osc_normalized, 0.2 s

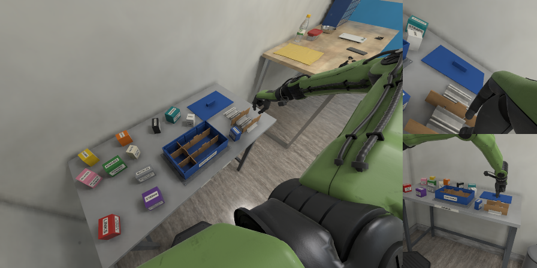R 497 -527 138, 6 2 -100, 98 21 6, 6, tips 15 32 124, 16 61 125, 6 43 74, -10 40 66. Base. Head -25 52. Camera 118 -32 648, 56 -26 -79, -42 -91 0

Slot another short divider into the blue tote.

[0.003, 0.004, -0.078, 0.000, 0.000, 0.000, 0.88, 0.000, 0.000, 0.000, 0.000, 0.000, 0.000, 0.000, 0.000, 0.000, 0.000, 0.000, 0.000, 0.000, 0.000, 0.000, 0.000, 0.000]
